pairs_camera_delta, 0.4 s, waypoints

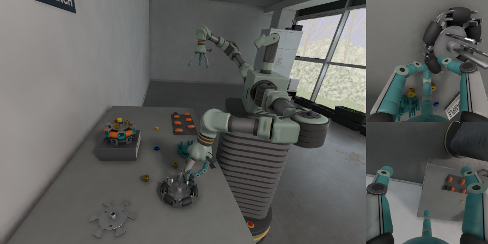R 130 -462 1417, -7 91 41, -20 39 -90, 142, tips 0 -82 147, 71 41 147, -71 41 147. L 33 209 698, -30 89 33, -55 12 -83, 15, tips 0 33 146, 5 -3 143, -7 -3 146. Base. Camera 513, 7 -91 -41

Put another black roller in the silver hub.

R: position x=+0 y=+0 z=+0 rotation rx=-0.4 ry=+0.0 rz=-0.1 | L: position x=-3 y=+9 z=+5 rotation rx=-3.2 ry=+1.8 rz=-4.5 grip=-14 thumb thumb_x=+0 thumb_y=-12 thumb_z=-4 index index_x=-6 index_y=+7 index_z=-5 middle middle_x=+6 middle_y=+8 middle_z=-4 | base forward=+0 left=+0 turn_left=+0.0
